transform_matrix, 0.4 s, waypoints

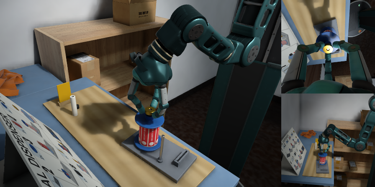R 408 -162 1008, -1 0 -100, -62 78 0, 29, tips 0 -21 153, 20 12 152, -21 12 152. Camera 827 84 1344, -72 -48 -51, -57 82 4
matrix: -0.784 -0.620 -0.009 0.408 -0.620 0.784 -0.004 -0.162 0.009 0.002 -1.000 1.008; gripper: 0.029; thumb: 0.000 -0.021 0.153; index: 0.020 0.012 0.152; middle: -0.021 0.012 0.152

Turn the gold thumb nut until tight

matrix: -0.767 -0.642 -0.004 0.408 -0.642 0.767 -0.001 -0.161 0.003 0.002 -1.000 1.008; gripper: 0.009; thumb: 0.000 -0.009 0.147; index: 0.004 0.003 0.144; middle: -0.004 0.002 0.144
